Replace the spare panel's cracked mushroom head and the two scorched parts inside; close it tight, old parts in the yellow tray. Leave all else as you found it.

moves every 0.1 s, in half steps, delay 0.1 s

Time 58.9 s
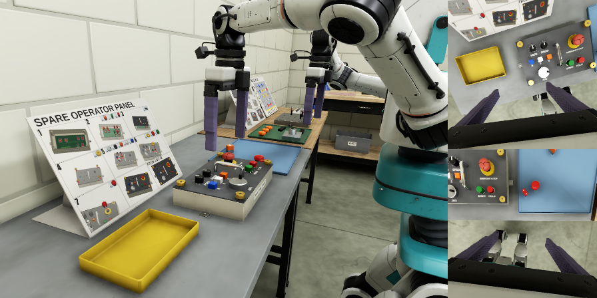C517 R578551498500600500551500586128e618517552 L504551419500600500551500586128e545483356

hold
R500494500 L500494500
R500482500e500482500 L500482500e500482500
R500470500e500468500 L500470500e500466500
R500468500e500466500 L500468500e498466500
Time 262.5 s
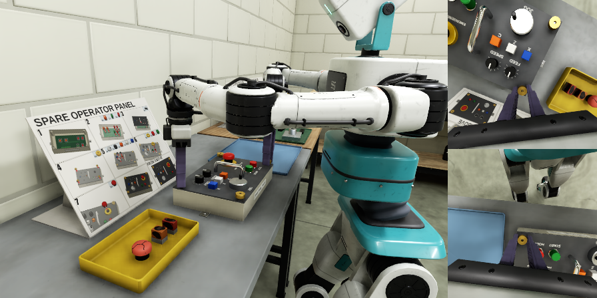C517 R542588490500600500448500415025e556517563 L473588440500600500508500400024e513523376

R500500500500612500500e500496500 L502500498498612500500
R500500500500604500514 L502500496498604500514
R500500500500564500511 L502500496498564500512
hold
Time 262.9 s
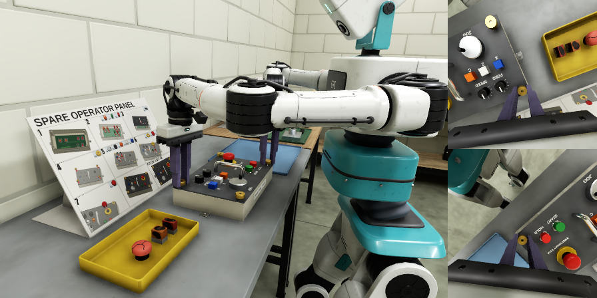C517 R542588490500600500402500479025e556517563 L473588440500600501433500426024e513523376

hold
hold
L500500500500500500500
R500500500
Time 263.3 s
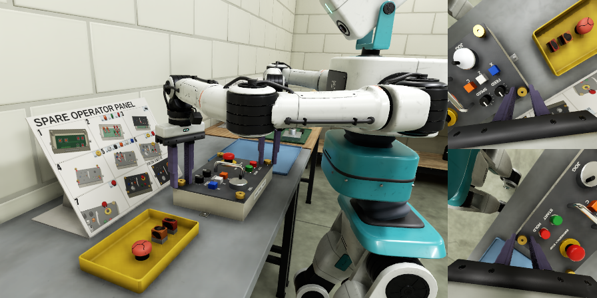C517 R542588490500600500401500488036e556517563 L474588440500600500426500433036e513523376

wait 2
R500500500500456500500 L500500500500456500500e500492498
R500500500500412500500 L500500500500412500500
R500500500500398500500e500500500 L500498500500396500500
R500500500500396500500 L500500500500394500500
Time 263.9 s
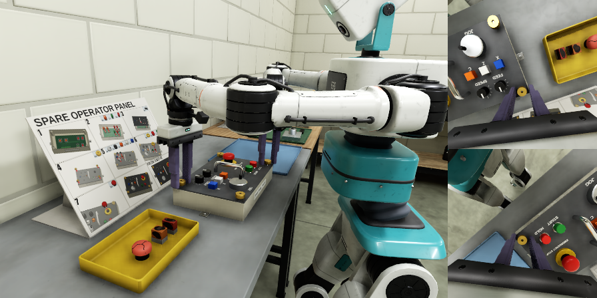C517 R541588490500600500410500457036e556518563 L474588440500600500451500413036e513522376

R500500500500394500500 L500500500500394500500
R500500500500396500500e500500500 L500502500500396500500
R500500500500396500500 L500500500500396500500
R500500500500396500500 L500500500500396500500
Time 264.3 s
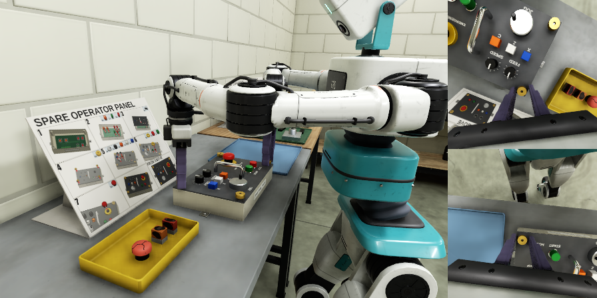C517 R542588490500600500466500406036e556518563 L474588440500600500528500404036e513523376

R500500500500396500500 L500500500500396500500e500500500
R500500500500394500500e500496498 L500500500500396500500
R500500500500394500500 L500498500500394500500e500500500
R500498500500396500500 L500498500500394500500
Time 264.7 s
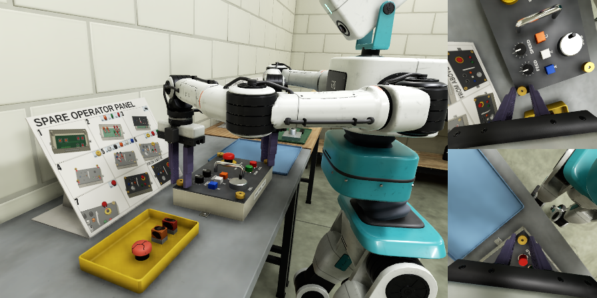C517 R542588490500600500544500410036e556518563 L474588440500600500588500452036e513524376

R500500500500396500500 L500498500500396500500
R500502500500396500500 L502504500500396500500e500502500
R500500500500396500500 L500502500500396500500
R500500500500396500500 L500500500500396500500
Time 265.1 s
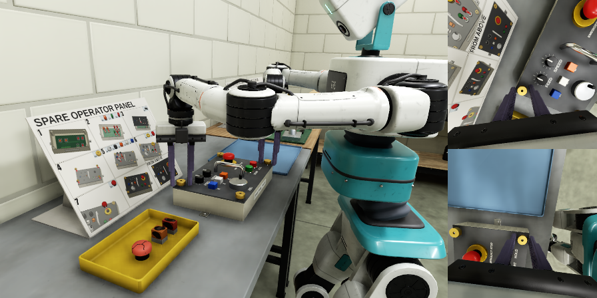C517 R542588489500600500595500468036e556517563 L474588440500600500596500529036e513524376

R500500500500394500500 L500500500500396500500e500498500
R500500500500394500500 L500500500500396500500
R500498500500396500500e500494498 L500498500500394500500
R500500500500396500500 L500500500502394500500
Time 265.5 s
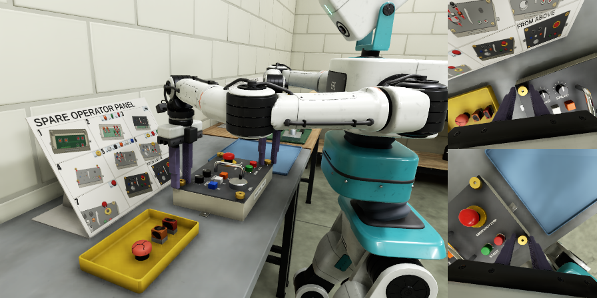C517 R542588489500600500589500545036e556519563 L474588440499600500547501588036e513524376

R498500500500396500500 L500500500502396500500
R500500500500396500500 L500500500500396500500e500502502
R500500500502396500500 L500500500500396500500
R500500500502394500500 L500502500500396500500e500496500
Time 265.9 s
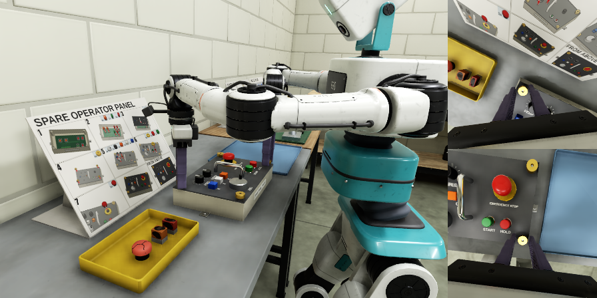C517 R541588489500600499531501595036e556518564 L474588440500600500470500595036e513525376

R500500500500394500500 L500502500500396500500
R500500500500396500500e502500504 L500498500502394500500
R500500500500396500500 L500500500502394500500
R500500500500402500464 L500500500500402500464
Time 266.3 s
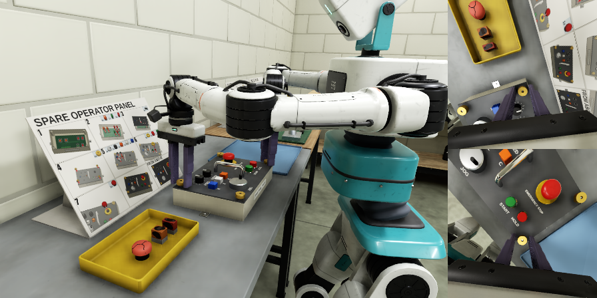C517 R541588490500600500454500589036e556519563 L474588440500600500411500546036e513525376

R500500500500440500500 L500500500500440500500
hold
hold
R500500500500508500500 L500500500500508500500
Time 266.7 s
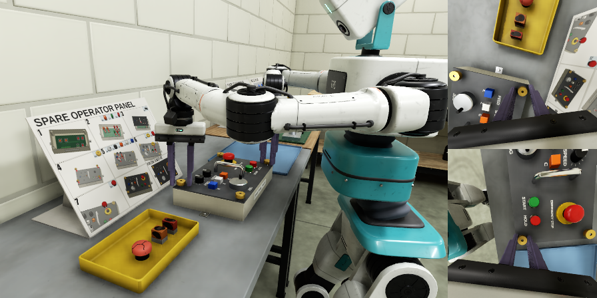C517 R542588489500600499419501559025e556519563 L474588440500600500400500501034e513526376

R500500500500544500500e500490498 L500500500500544500500
R500500500502584500500 L500500500500584500500e500496498
R500500500500602500500 L502500500500602500500
R500500500500604500500 L502500500500604500500
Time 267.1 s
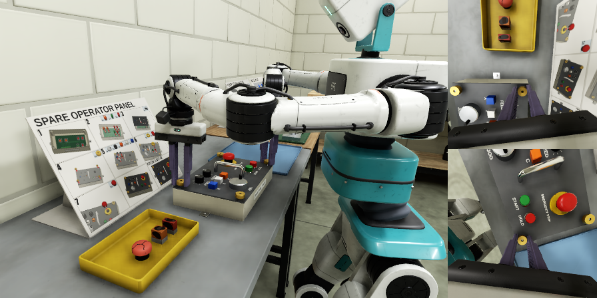C517 R541588489500600500442500582025e556517563 L473588440500600500405500533024e513526376

R500500500500604500500 L502500500498604500500e500496502
R500500500500604500500 L502500500498606500500
R500500500500604500500 L502500500498606498500
R500500500500606500500 L504500498498604498500e500494500
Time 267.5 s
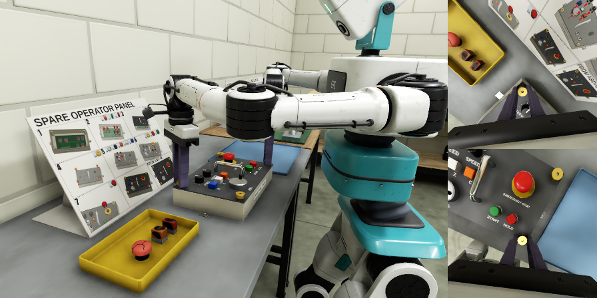C517 R541588490500600500517500599025e556518563 L473588440499600500457499590024e513525376

R500500500500606500500 L504500498500604498500
R500500498500604500500 L504500498498606500500
R500500498500604500500e498494498 L504500498498606500500
R500500498500604500500 L502500496498604498500
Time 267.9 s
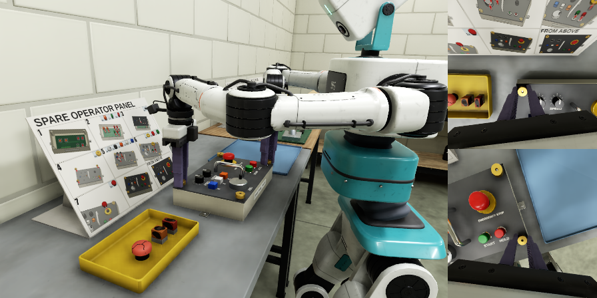C517 R542588490500600500582500557025e556518563 L473588440499600500534500594024e513524376

R500500498500604500500 L502500496498604498500
R500500498500606500500 L502500496498604500500e500492498
R500500498500606500500 L502500496498604500500
R498500498498604500500e502492500 L502500496498604500500
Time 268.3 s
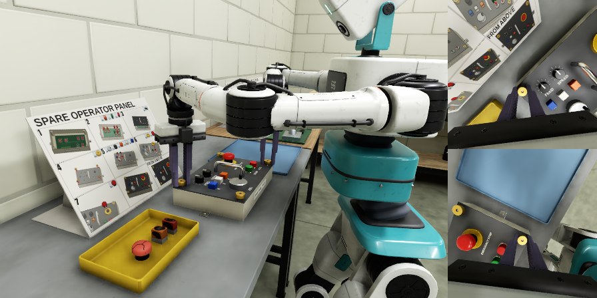C517 R542588490500600500598500481025e556518563 L473588440500600501591500542024e513524376

R498500498498604500500 L502500496498606500500
R498500498500606500500 L500500496498606500500
R498500498500606500500 L500500496498604500500
R498500498498604500500 L500500496500604500500e500490496
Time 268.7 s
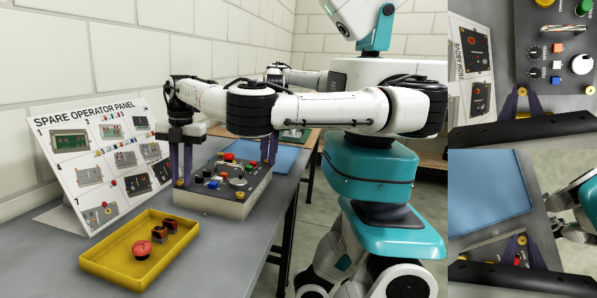C517 R542588490500600500556500417025e556517563 L474588440500600500594500465024e513524376

R498500500498604500500 L500500496500604500500
R498500500500606500500 L500500496498604500500
R498500500500606500500e500496500 L498500496498604500500
R498500500500604502500 L498500496500604500500
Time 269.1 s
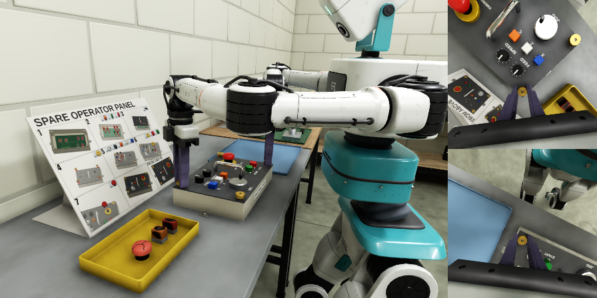C517 R542588490500600500480500402025e556518563 L474588440500600500541500409024e513523376

R498500500500604502500 L498500496500604500500
R498498500500606500500e500498500 L498500498500604500500
R498498500500606500500 L498500498500606500500
R498498500500598500515 L498500498500598500514
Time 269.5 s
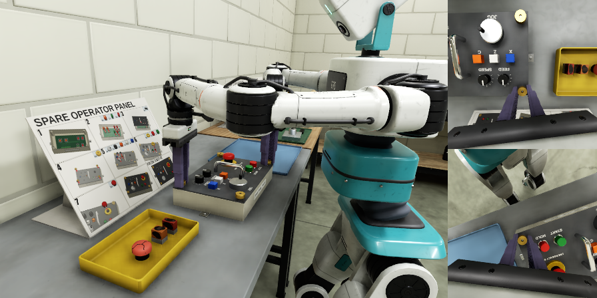C517 R542588489500600500416500445025e556517563 L474588440500600500464500407024e513523376

R498498500500560500511 L498498498500560500512
hold
hold
R500498500500500500500
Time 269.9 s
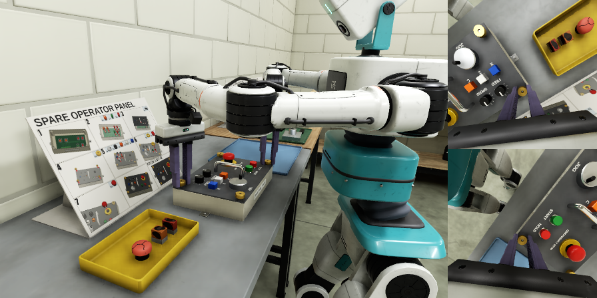C517 R542588489500600500401500489026e556518563 L474588440500600500426500433024e513523376

L500500500500500500500
hold
hold
hold
R500500500500454500500e502492500 L502500502500454500500e502494500
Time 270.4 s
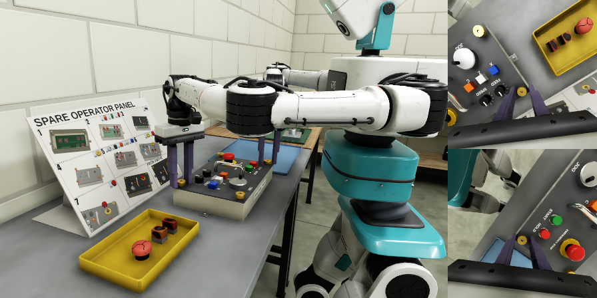C517 R542588489500600500401500489036e556518563 L474588440500600500426500433036e513523376

R500500500500408500500 L502500502500408500500
R500500500500392500500 L500498500500392500500
R500500500500390500500 L500498500500390500500
R500502500500390500500e500498502 L500502500500390500500e500496498
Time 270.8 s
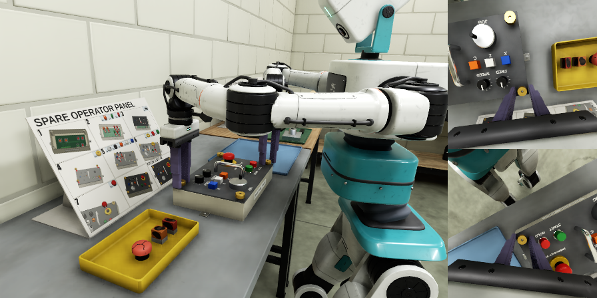C517 R541588489500600500421500439036e556517563 L474588440500600500471500404036e513523376

R500500500500390500500 L500502500500390500500
R500500500500390500500 L500500500500390500500
R500502500500390500500 L500502500500390500500
R500500500500390500500e502496504 L500500500500390500500
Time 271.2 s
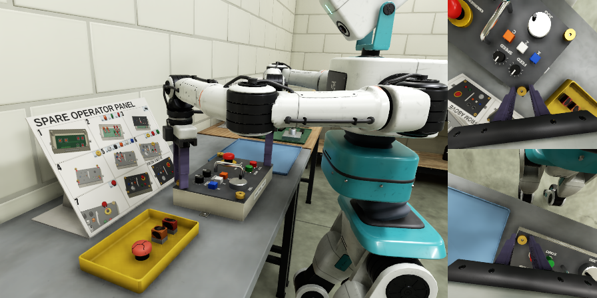C517 R542588489500600500492500400036e556517563 L474588440500600500551500414036e513523376

R500500500500390500500 L500500500500390500500e500498500
R500500500500392500500 L500498500500392500500
R500500500500392500500 L500500500500392500500
R500500500500390500500 L500502500500390500500e498500504
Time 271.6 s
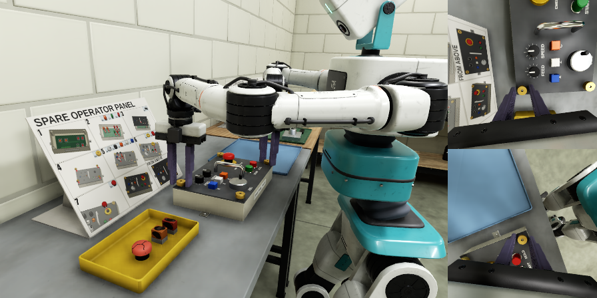C517 R542588489500600500568500426036e556517563 L474588440500600500598500480036e513523376

R500500500500390500500 L500500500500390500500
R500500500500390500500 L500498500500390500500
R500500500500390500500 L500500500500390500500
R500500500500390500500e502496502 L500500500500390500500e500498502
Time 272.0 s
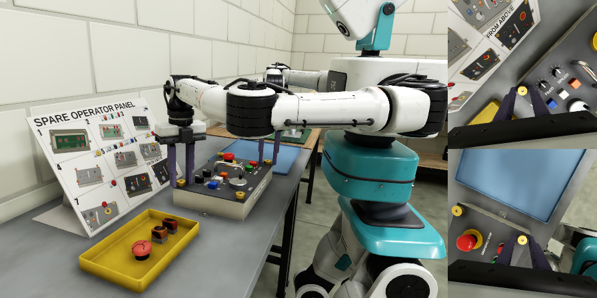C517 R542588489500600500600500500036e556518563 L474588440499600500581500559036e513524376

R500500500500390500500 L502500500500390498500
R500498500500392500500 L500500500500392500500
R500500500500392500500 L500500500500392500500e502502496
R500500500500390500500 L500500500500390500500
